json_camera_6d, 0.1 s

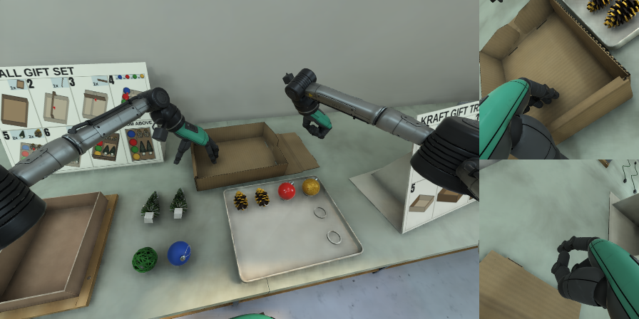R 231 -74 671, -11 71 70, 97 -9 24, 0, tips 32 78 94, 29 109 121, 5 41 64, -10 38 59, -22 38 54. L -139 3 622, -17 71 68, -96 4 -28, 96, tips 15 12 123, 21 -105 125, 4 -106 126, -12 -107 122, -28 -101 104. Base. Head -14 38. Camera 483, 3 -70 -72
{"right": {"position": [0.231, -0.074, 0.671], "rotation": [-0.233, -0.703, 0.672, 0.967, -0.090, 0.240], "gripper": 0.000, "thumb": [0.032, 0.078, 0.094], "index": [0.029, 0.109, 0.121], "middle": [0.005, 0.041, 0.064], "ring": [-0.010, 0.038, 0.059], "little": [-0.022, 0.038, 0.054]}, "left": {"position": [-0.139, 0.003, 0.622], "rotation": [0.226, 0.703, -0.675, -0.959, 0.039, -0.280], "gripper": 0.096, "thumb": [0.015, 0.012, 0.123], "index": [0.021, -0.105, 0.125], "middle": [0.004, -0.106, 0.126], "ring": [-0.012, -0.107, 0.122], "little": [-0.028, -0.101, 0.104]}, "base": [0.000, 0.000, 0.000], "head": [-0.243, 0.664]}

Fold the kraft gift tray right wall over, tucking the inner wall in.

{"right": {"position": [0.231, -0.074, 0.671], "rotation": [-0.233, -0.703, 0.672, 0.966, -0.090, 0.240], "gripper": 0.000, "thumb": [0.033, 0.078, 0.094], "index": [0.028, 0.110, 0.121], "middle": [0.005, 0.041, 0.064], "ring": [-0.010, 0.037, 0.059], "little": [-0.022, 0.038, 0.054]}, "left": {"position": [-0.139, 0.005, 0.626], "rotation": [0.225, 0.703, -0.675, -0.959, 0.039, -0.280], "gripper": 0.096, "thumb": [0.015, 0.012, 0.123], "index": [0.021, -0.106, 0.124], "middle": [0.004, -0.106, 0.126], "ring": [-0.012, -0.106, 0.122], "little": [-0.028, -0.104, 0.102]}, "base": [0.000, 0.000, 0.000], "head": [-0.242, 0.664]}
